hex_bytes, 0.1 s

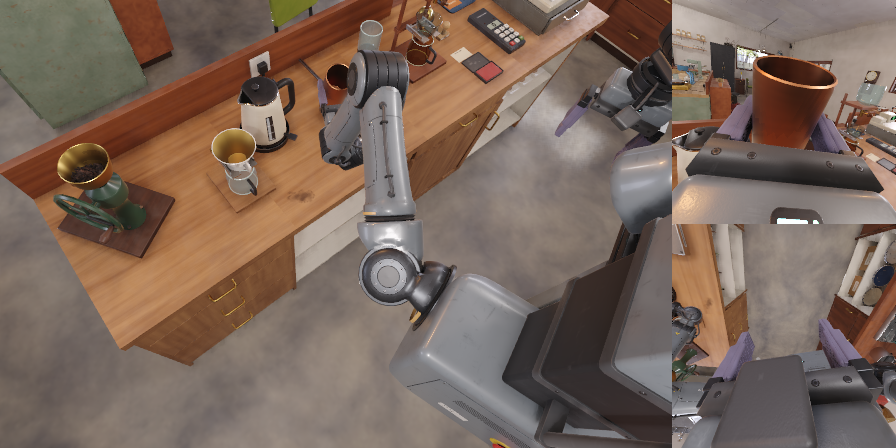R 477 524 414, 0 100 0, 84 0 -55, 94. L 61 827 805, -21 -20 96, 98 2 21, 74. Base. Camera 1206, 7 90 42, 100 -8 0

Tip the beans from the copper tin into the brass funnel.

80080080080080080000080080080080080080045E78D7CE768
